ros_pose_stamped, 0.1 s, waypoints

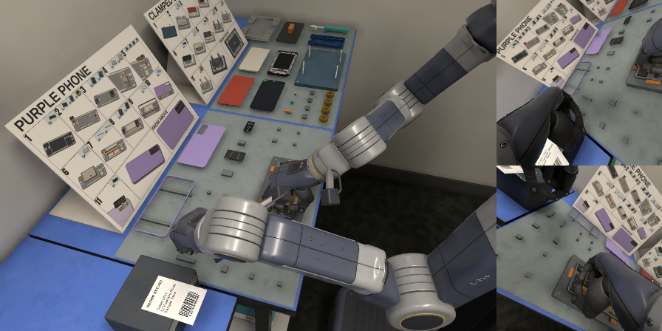R 428 64 26, 0 -1 -100, 100 -1 0, 0, tips 17 35 106, 18 58 107, 6 43 75, -10 40 66, -21 39 59. L 531 231 71, 0 0 -100, -84 54 0, 0, tips 18 -40 106, 19 -51 107, 7 -44 64, -10 -43 57, -22 -41 52. Base. Camera 346 537 636, 23 -67 -71, -95 -30 -3
right_pose: {position: {x: 0.4278, y: 0.0644, z: 0.0263}, orientation: {x: 0.709, y: 0.705, z: -0.003, w: 0.001}}
right_gripper: {position: 0.0002}
right_thumb: {thumb_x: 0.0174, thumb_y: 0.0355, thumb_z: 0.1058}
right_index: {index_x: 0.0185, index_y: 0.0581, index_z: 0.1074}
right_middle: {middle_x: 0.0065, middle_y: 0.0433, middle_z: 0.0745}
right_ring: {ring_x: -0.0100, ring_y: 0.0401, ring_z: 0.0664}
right_little: {little_x: -0.0213, little_y: 0.0390, little_z: 0.0593}
left_pose: {position: {x: 0.5313, y: 0.2314, z: 0.0709}, orientation: {x: 0.479, y: -0.878, z: 0.001, w: 0.000}}
left_gripper: {position: 0.0000}
left_thumb: {thumb_x: 0.0176, thumb_y: -0.0399, thumb_z: 0.1061}
left_index: {index_x: 0.0193, index_y: -0.0506, index_z: 0.1075}
left_middle: {middle_x: 0.0067, middle_y: -0.0443, middle_z: 0.0643}
left_ring: {ring_x: -0.0102, ring_y: -0.0425, ring_z: 0.0572}
left_little: {little_x: -0.0216, little_y: -0.0411, little_z: 0.0523}
base: {forward: 0.0000, left: 0.0000, turn_left: 0.000}

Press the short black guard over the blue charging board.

right_pose: {position: {x: 0.4266, y: 0.0620, z: 0.0261}, orientation: {x: 0.709, y: 0.705, z: 0.002, w: 0.001}}
right_gripper: {position: 0.0006}
right_thumb: {thumb_x: 0.0174, thumb_y: 0.0393, thumb_z: 0.1067}
right_index: {index_x: 0.0185, index_y: 0.0529, index_z: 0.1085}
right_middle: {middle_x: 0.0064, middle_y: 0.0433, middle_z: 0.0750}
right_ring: {ring_x: -0.0100, ring_y: 0.0402, ring_z: 0.0656}
right_little: {little_x: -0.0215, little_y: 0.0390, little_z: 0.0602}
left_pose: {position: {x: 0.5309, y: 0.2309, z: 0.0708}, orientation: {x: 0.483, y: -0.876, z: 0.001, w: 0.000}}
left_gripper: {position: 0.0007}
left_thumb: {thumb_x: 0.0176, thumb_y: -0.0439, thumb_z: 0.1041}
left_index: {index_x: 0.0199, index_y: -0.0471, index_z: 0.1057}
left_middle: {middle_x: 0.0067, middle_y: -0.0444, middle_z: 0.0642}
left_ring: {ring_x: -0.0104, ring_y: -0.0424, ring_z: 0.0571}
left_little: {little_x: -0.0208, little_y: -0.0396, little_z: 0.0537}
base: {forward: 0.0003, left: 0.0005, turn_left: -0.001}
